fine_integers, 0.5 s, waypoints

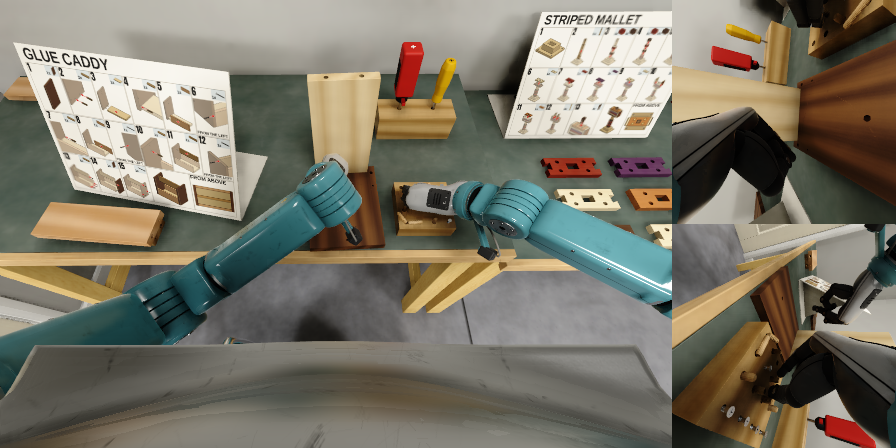R 472 -180 853, 64 -10 -76, 16 99 0, 7, tips 15 31 125, 16 63 126, 6 43 74. L 476 43 884, 25 48 -84, -89 46 0, 0, tips 21 -44 80, 18 -45 123, 6 -44 74. Base. Head 0 62. Camera 119 0 1384, 47 0 -88, 0 -100 0
47162,-17966,85327,2013,24317,-719,711,1510,3087,12478,1573,6266,12567,608,4332,7449,47562,4332,88449,-13609,22364,4009,0,2105,-4384,8027,1805,-4496,12348,626,-4377,7417,0,0,0,-11,10806

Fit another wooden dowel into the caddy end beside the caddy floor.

47062,-17961,84813,2041,24431,-766,685,1502,3143,12393,1567,6273,12570,603,4334,7464,47576,4336,88386,-13533,22420,4041,0,2206,-4465,8043,1747,-4756,12402,574,-4360,7483,2,10,1,-16,10799
